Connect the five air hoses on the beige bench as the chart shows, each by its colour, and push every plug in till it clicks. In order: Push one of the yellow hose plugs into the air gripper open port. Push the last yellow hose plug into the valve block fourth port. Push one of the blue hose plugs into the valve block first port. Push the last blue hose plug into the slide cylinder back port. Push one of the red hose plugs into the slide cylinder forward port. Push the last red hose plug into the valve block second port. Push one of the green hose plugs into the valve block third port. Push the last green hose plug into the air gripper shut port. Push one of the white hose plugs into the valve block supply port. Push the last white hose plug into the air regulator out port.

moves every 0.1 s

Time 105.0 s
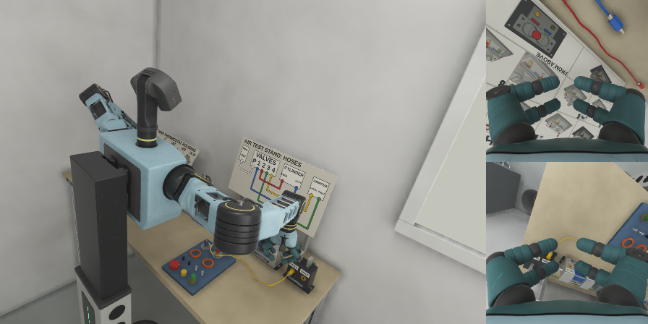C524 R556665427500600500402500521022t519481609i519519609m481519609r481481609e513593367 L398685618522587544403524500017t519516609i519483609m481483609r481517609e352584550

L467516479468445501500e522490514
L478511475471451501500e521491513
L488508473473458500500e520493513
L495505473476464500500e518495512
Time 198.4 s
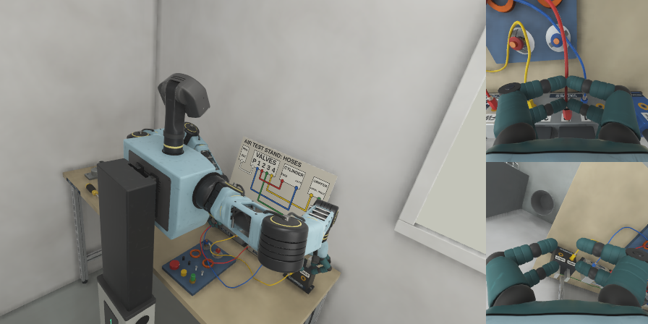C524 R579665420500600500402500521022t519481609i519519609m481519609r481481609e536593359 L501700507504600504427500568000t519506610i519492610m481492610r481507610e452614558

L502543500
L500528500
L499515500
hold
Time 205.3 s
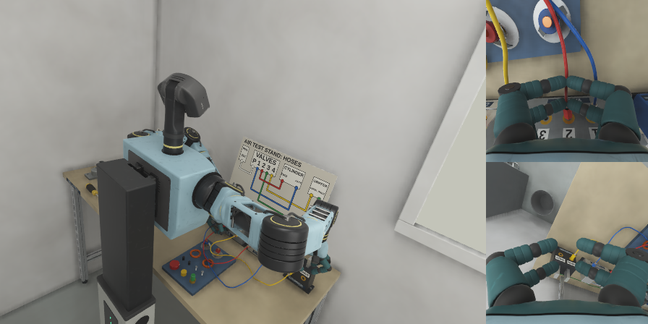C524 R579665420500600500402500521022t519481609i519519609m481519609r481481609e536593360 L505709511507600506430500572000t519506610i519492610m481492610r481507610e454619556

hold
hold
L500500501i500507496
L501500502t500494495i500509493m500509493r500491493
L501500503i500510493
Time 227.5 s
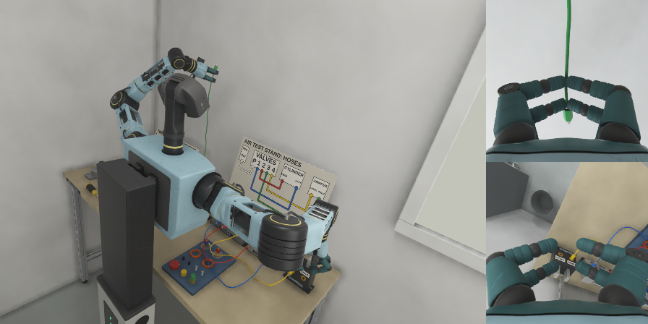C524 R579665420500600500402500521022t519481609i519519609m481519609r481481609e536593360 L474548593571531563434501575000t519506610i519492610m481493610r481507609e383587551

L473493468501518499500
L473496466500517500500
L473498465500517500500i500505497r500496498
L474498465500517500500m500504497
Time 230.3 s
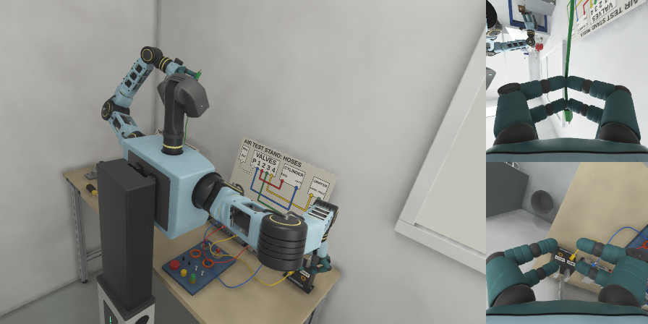C524 R579665420500600500402500521022t519481609i519519609m481519609r481481609e536593360 L463552531589537473529500596000t519506610i519492610m481493610r481507609e374597549

hold
hold
hold
hold
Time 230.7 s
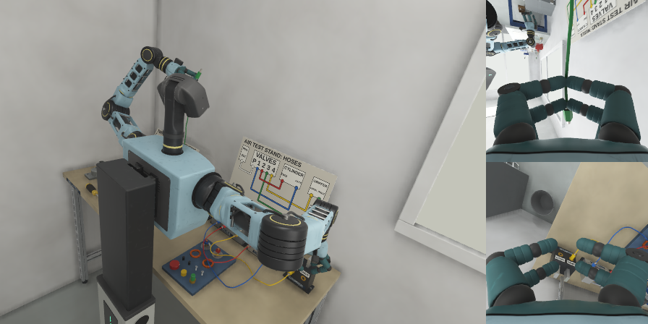C524 R579665420500600500402500521022t519481609i519519609m481519609r481481609e536593360 L463552531589537473529500596000t519506610i519492610m481493610r481507609e374597549

hold
hold
hold
hold
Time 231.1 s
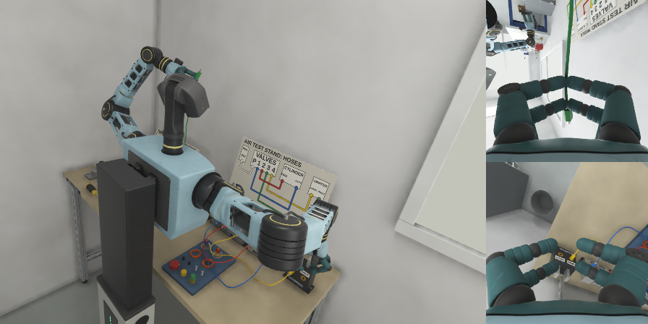C524 R579665420500600500402500521022t519481609i519519609m481519609r481481609e536593360 L463552531589537473529500596000t519506610i519492610m481493610r481507609e374597549

hold
hold
hold
hold
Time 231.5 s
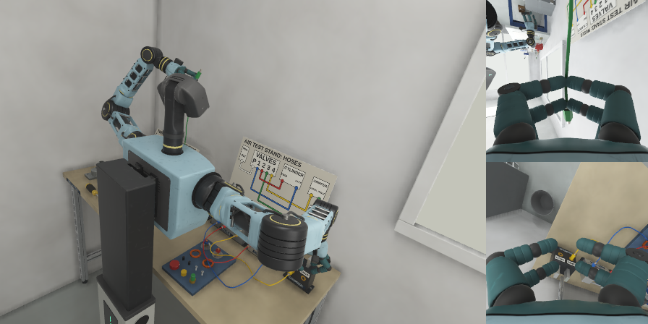C524 R579665420500600500402500521022t519481609i519519609m481519609r481481609e536593360 L463552531589537473529500596000t519506610i519492610m481493610r481507609e374597549

Li500505497
hold
hold
Lm500504497
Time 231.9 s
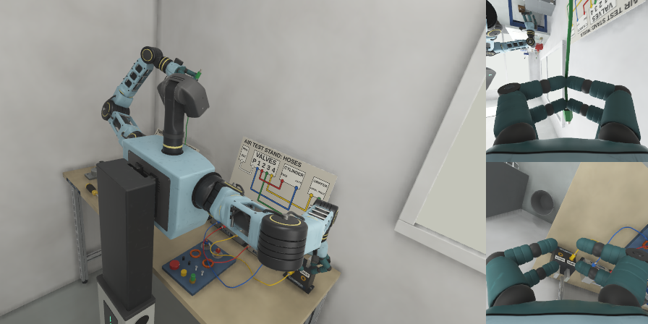C524 R579665420500600500402500521022t519481609i519519609m481519609r481481609e536593360 L463552531589537473529500596000t519506610i519492610m481493610r481507609e374597549

hold
hold
hold
hold
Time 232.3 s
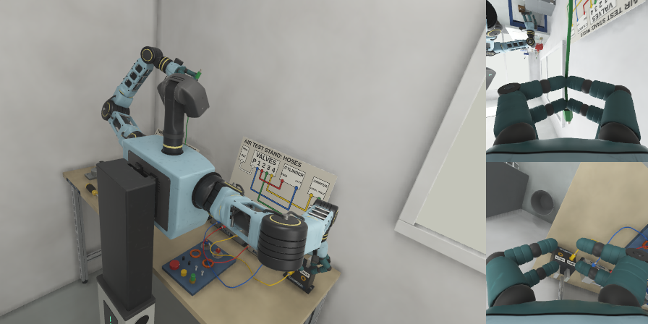C524 R579665420500600500402500521022t519481609i519519609m481519609r481481609e536593360 L463552531589537473529500596000t519506610i519492610m481493610r481507609e374597549

hold
hold
hold
Lt500496497r500496497
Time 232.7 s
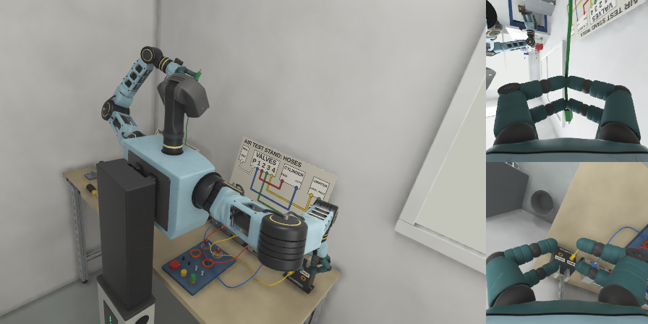C524 R579665420500600500402500521022t519481609i519519609m481519609r481481609e536593360 L463552531589537473529500596000t519506610i519492610m481493610r481507609e374597549

Li500506496
Lm500505497
hold
hold
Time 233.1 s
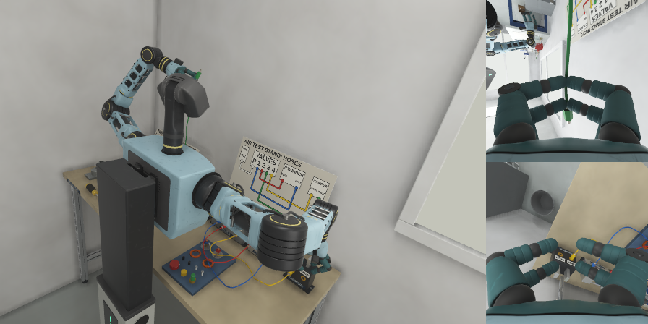C524 R579665420500600500402500521022t519481609i519519609m481519609r481481609e536593360 L463552531589537473529500596000t519506610i519492610m481493610r481507609e374597549

hold
hold
hold
hold
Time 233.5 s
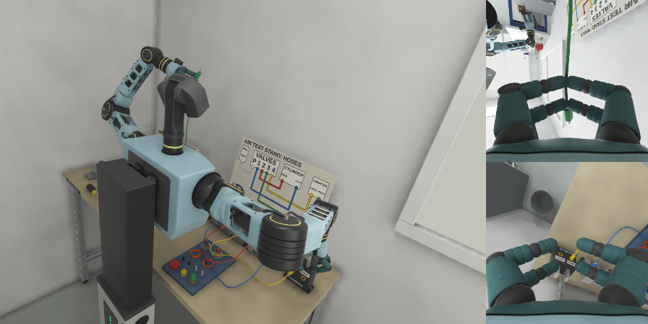C524 R579665420500600500402500521022t519481609i519519609m481519609r481481609e536593360 L463552531589537473529500596000t519506610i519492610m481493610r481507609e374597549

hold
hold
hold
hold
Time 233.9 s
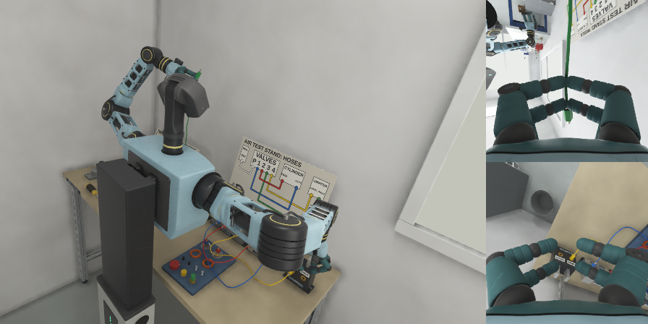C524 R579665420500600500402500521022t519481609i519519609m481519609r481481609e536593360 L463552531589537473529500596000t519506610i519492610m481493610r481507609e374597549

hold
hold
hold
hold
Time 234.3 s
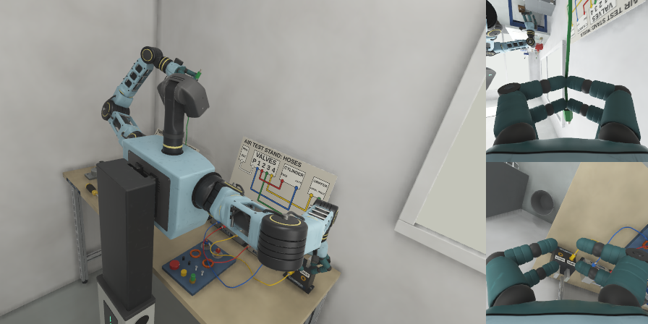C524 R579665420500600500402500521022t519481609i519519609m481519609r481481609e536593360 L463552531589537473529500596000t519506610i519492610m481493610r481507609e374597549

hold
hold
hold
hold
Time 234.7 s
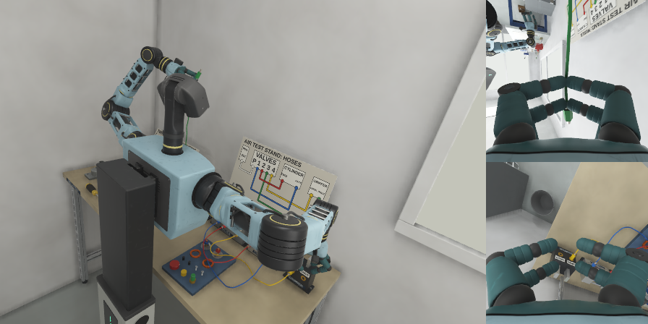C524 R579665420500600500402500521022t519481609i519519609m481519609r481481609e536593360 L463552531589537473529500596000t519506610i519492610m481493610r481507609e374597549

hold
hold
hold
hold
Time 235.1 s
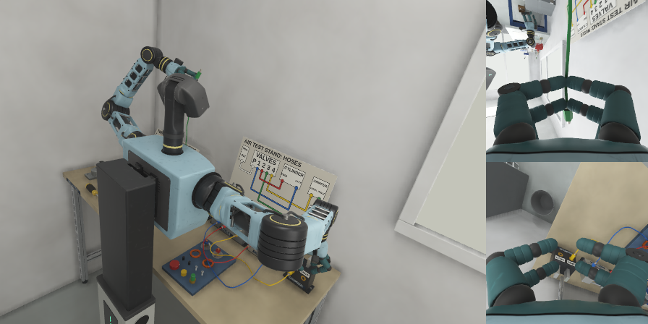C524 R579665420500600500402500521022t519481609i519519609m481519609r481481609e536593360 L463552531589537473529500596000t519506610i519492610m481493610r481507609e374597549

hold
hold
hold
hold
hold
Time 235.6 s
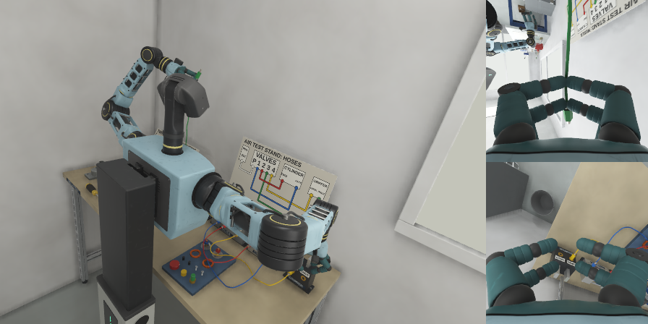C524 R579665420500600500402500521022t519481609i519519609m481519609r481481609e536593360 L463552531589537473529500596000t519506610i519492610m481493610r481507609e374597549

hold
L505505493501501501500
L511511486501502501500
L520522477501504503500e499499499
